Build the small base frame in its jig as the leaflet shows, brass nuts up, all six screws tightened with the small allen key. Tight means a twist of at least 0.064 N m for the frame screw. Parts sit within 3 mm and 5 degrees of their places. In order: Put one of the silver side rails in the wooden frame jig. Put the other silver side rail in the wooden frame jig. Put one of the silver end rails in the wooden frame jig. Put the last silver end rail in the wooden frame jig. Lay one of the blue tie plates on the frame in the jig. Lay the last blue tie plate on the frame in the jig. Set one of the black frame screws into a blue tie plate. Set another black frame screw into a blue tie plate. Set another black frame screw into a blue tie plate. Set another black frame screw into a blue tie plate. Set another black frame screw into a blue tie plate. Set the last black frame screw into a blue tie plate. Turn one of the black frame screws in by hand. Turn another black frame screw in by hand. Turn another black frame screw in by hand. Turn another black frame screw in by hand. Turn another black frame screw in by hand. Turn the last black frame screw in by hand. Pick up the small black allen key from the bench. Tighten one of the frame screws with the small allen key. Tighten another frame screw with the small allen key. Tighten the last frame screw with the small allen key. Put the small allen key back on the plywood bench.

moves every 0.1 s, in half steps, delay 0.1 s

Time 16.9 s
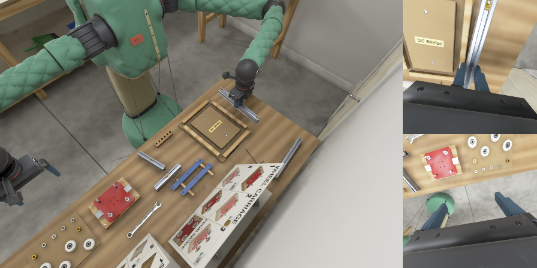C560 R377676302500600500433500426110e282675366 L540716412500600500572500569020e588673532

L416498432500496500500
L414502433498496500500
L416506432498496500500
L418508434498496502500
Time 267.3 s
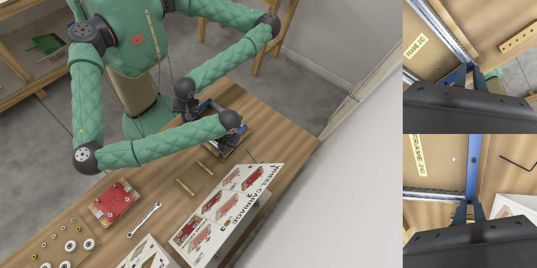C560 R524727362500600500595500469016e402687335 L484727399500600500400500495016e572665489

R498498502500390500500 L498498502500390500500
R500496502500392500500 L498496502500392500500
R500496504500392500500e508496502 L500498502500392500500
R500496504500388500500 L500496504500388500500
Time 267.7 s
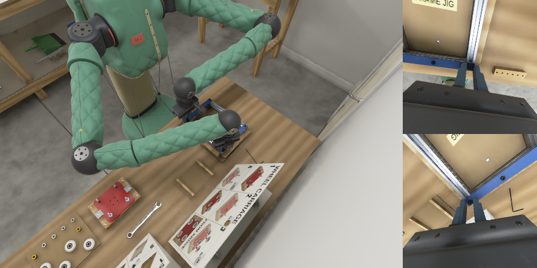C560 R524727362500600500589500546016e402685335 L483727399500600500434500425016e572665489

R500496502500388498500 L500496504500388500500
R500496502500398498500 L500496502500398500500e500498500
R498496502498434500500 L500498502500434500500
hold
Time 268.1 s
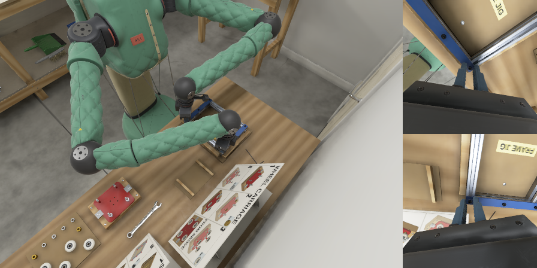C560 R524727362500600500533500595016e401684334 L484727399500600500504500400016e572664489

hold
hold
R500498504500500500490 L498498502500500500490
Re506500502
hold
